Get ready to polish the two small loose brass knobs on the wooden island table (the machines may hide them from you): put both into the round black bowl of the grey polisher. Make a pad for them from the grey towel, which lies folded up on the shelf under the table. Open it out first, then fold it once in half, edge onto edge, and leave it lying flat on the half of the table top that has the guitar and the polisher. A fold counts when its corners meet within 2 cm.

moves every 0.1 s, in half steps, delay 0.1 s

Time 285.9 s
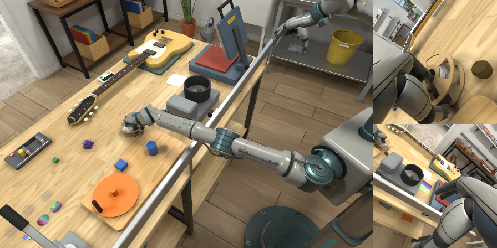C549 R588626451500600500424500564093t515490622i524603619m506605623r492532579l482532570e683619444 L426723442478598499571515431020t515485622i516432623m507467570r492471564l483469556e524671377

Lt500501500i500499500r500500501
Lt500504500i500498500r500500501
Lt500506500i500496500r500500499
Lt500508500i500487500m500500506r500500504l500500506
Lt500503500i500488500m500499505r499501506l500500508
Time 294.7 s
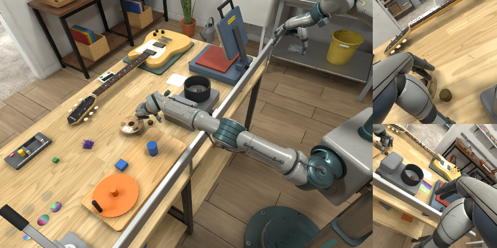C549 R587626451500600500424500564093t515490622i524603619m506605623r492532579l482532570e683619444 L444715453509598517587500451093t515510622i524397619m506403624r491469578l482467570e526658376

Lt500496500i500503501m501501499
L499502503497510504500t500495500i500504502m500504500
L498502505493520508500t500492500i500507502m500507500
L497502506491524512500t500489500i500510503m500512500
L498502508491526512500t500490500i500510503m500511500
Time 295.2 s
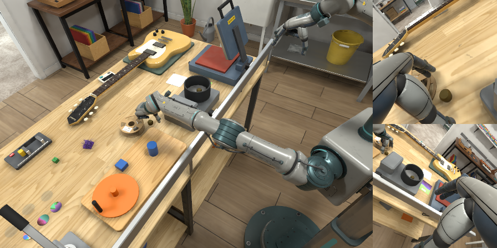C549 R587626451500600500424500564093t515490622i524603619m506605623r492532579l482532570e683619444 L444715454507599514583501445088t515505622i524401621m506402623r491469578l482467570e526660377

L498504508491524512500t500489500i500509502m500511500
L498510505492522511500t500490500i500511501m500512500
L499520503497514506500t500492500i500511500m500505500
L498528501t500494500i500508500m500505500
L500522500500500500500t500494500i500501500
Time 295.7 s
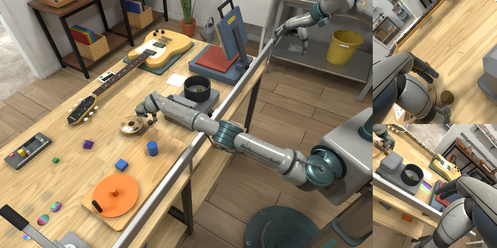C549 R587626451500600500424500564093t515490622i524603619m506605623r492532579l482532570e683619444 L443719455499600506570504429053t515488622i524420623m506419623r491469578l482467570e526666379

Lt500501500i500499500
Lt500499499i500503500m500504499r500501498l501501499
Lt500498500i500502500m500501500r500500499l500500501
Lt500499500i500498500m500501500l500500501
L500508500t500498500i500500499m500499500
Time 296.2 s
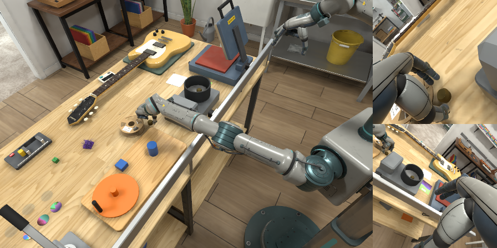C549 R588626451500600500424500564093t515490622i524603619m506605623r492532579l482532570e683619444 L443720455499600506570505429047t515484622i524422623m506423623r492469578l482468570e526666379

L500518500t500499500i500501500m500499500
L500524500
L498522501
L498514501
hold
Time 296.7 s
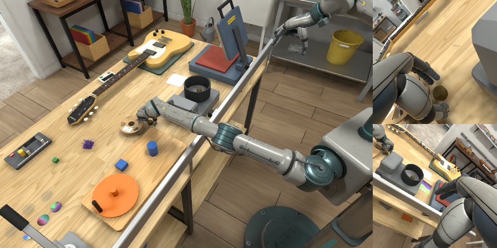C549 R587626451500600500424500564093t515490622i524603619m506605623r492532579l482532570e683619444 L443725455499600506570504429046t515483622i524422623m506422623r492469578l482468570e526668380

hold
Lt500497500i500505500m500504500
Lt500495500i500507500m500505500
Li500508500m500505500
Lt500496500i500508500m500505500
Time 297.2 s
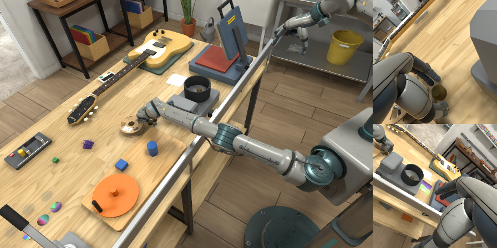C549 R587626451500600500424500564093t515490622i524603619m506605623r492532579l482532570e683619444 L443725455499600506570504429038t515480622i524428623m506426623r492469578l482468570e526669380

Lt500496500i500508500m500505500
Lt500496500i500508499m500505500
Lt500495500i500507499m500505500
Lt500495500i500505499m500505500
Lt500499500i500499500m500505500
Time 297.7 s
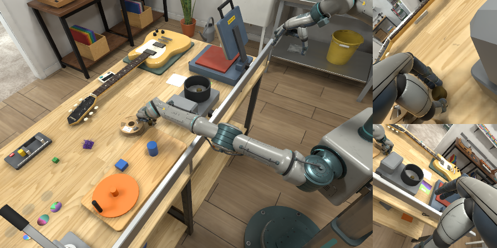C549 R587626451500600500424500564093t515490622i524603619m506605623r492532579l482532570e683619444 L443725455499600506570504429024t515475623i524438623m506434623r492469578l482468570e526669380

Lm500505500
Lt500497499m500501500
Lt500491498i499502500m500502499l501500499
Lt500489497i499503499m500503498r500501496l502501496
Lt500492498
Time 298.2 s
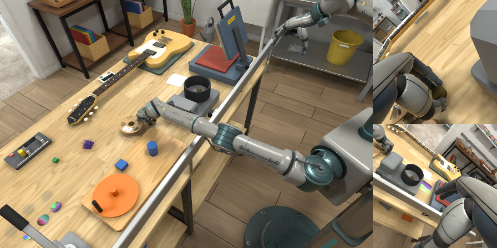C549 R587626451500600500424500564093t515490622i524603619m506605623r492532579l482532570e683619444 L443725455499600506570504429022t515473622i524437623m506436623r492469578l482468570e526669380

Lt501492498i500504499m500505498r500501496l501501496
Lt501491498m500506498r500501496l501501496
L500494500r500501496
L500484500r500501496l501500496
L500470500r500501496l501500497
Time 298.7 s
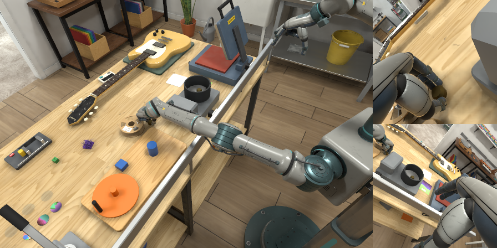C549 R587626451500600500424500564093t515490622i524603619m506605623r492532579l482532570e683619444 L443725455499600506570504429021t515473622i524437623m507436623r492470572l483470563e526668380

L502458499
L503466501r500501496l501500498
hold
Lr500500496l500499498
L498500501
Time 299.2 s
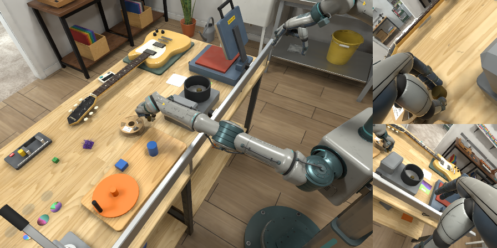C549 R588626451500600500424500564093t515490622i524603619m506605623r492532579l482532570e683619444 L443718455499600506570505429021t515473622i524437623m507436623r492472567l483470559e526665379

hold
Lr500500497
L502496499
L506470499
L512436498499500498500
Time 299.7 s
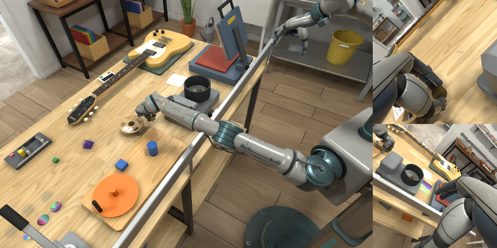C549 R587626451500600500424500564093t515490622i524603619m506605623r492532579l482532570e683619444 L443717455499600506570504429021t515473622i524437623m507436623r492471565l483469557e526665379

L524418498
L531414503t501490497i499505499m499506497
L542420509t501489497m499507497l501500500
L550426516t501487496i498506499e517442481
L560434522e519444485
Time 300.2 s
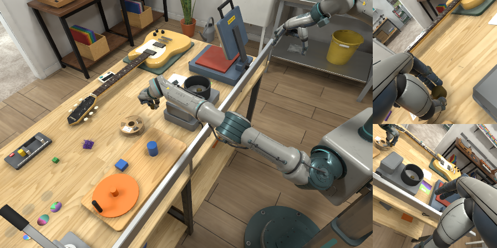C549 R587626451500600500424500564093t515490622i524603619m506605623r492532579l482532570e683619444 L452696456500600505570504429020t515472622i524438623m506436623r492471564l483469557e528649375

L568446529497500499500e526450493
L579458539496502500500
L583474548494504501500
L587486555493504504500
L588492557493504504500
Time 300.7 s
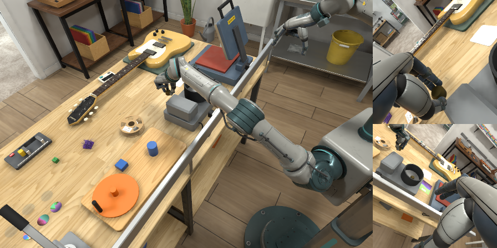C549 R587626451500600500424500564093t515490622i524603619m506605623r492532579l482532570e683619444 L472684466499600502569503428020t515472622i523438623m506436623r492471564l483469557e536636374

L590494556494504501500
L590494556494504501500
L581498551
L573504549496502502500
L564508547
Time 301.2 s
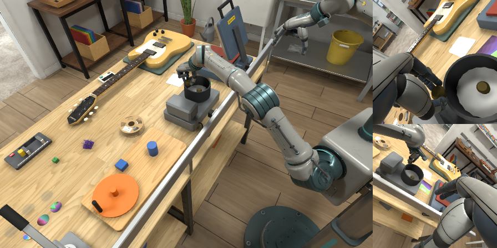C549 R588626451500600500424500564093t515490622i524603619m506605623r492532579l482532570e683619444 L495683481496600497567501426020t515472622i523438623m506436623r492471564l483469557e548630383

L558510543e523506529
L538508527
L515504510
hold
hold
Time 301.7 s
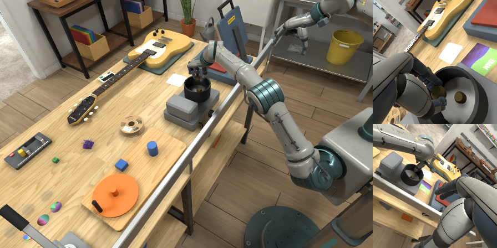C549 R587626451500600500424500564093t515490622i524603619m506605623r492532579l482532570e683619444 L506685488496600496567500425020t515472622i523438623m506436623r492471564l483469557e553630389

L494508494489506509500
L493516488478510519500
L494522485474510523500
L495524487475510525500
L494534489481508520500t500488497
